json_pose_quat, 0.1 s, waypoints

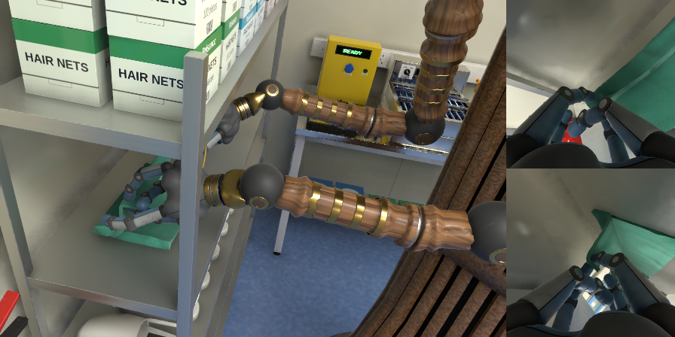R 455 -610 1057, 91 -16 -39, 17 98 0, 1, tips 0 34 122, 12 -1 179, 0 54 179, -5 0 174. L 637 -434 1059, 60 -71 -37, -77 -64 -1, 18, tips 0 -34 122, 1 0 172, 0 -72 179, -14 0 181. Camera 857 203 1571, -54 -65 -54, -81 57 12
{"right": {"position": [0.455, -0.610, 1.057], "rotation": [0.551, 0.073, 0.830, -0.048], "gripper": 0.001, "thumb": [0.000, 0.034, 0.122], "index": [0.012, -0.001, 0.179], "middle": [0.000, 0.054, 0.179], "ring": [-0.005, 0.000, 0.174]}, "left": {"position": [0.637, -0.434, 1.059], "rotation": [0.234, 0.750, -0.352, 0.508], "gripper": 0.018, "thumb": [0.000, -0.034, 0.122], "index": [0.001, 0.000, 0.172], "middle": [0.000, -0.072, 0.179], "ring": [-0.014, 0.000, 0.181]}}

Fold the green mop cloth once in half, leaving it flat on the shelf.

{"right": {"position": [0.470, -0.625, 1.074], "rotation": [0.538, 0.072, 0.838, -0.047], "index": [-0.003, 0.000, 0.169], "middle": [0.000, 0.055, 0.179], "ring": [0.001, 0.000, 0.171]}, "left": {"position": [0.652, -0.450, 1.077], "rotation": [0.230, 0.759, -0.355, 0.494], "thumb": [0.000, -0.035, 0.123], "index": [-0.003, 0.000, 0.168], "ring": [-0.009, 0.000, 0.179]}}
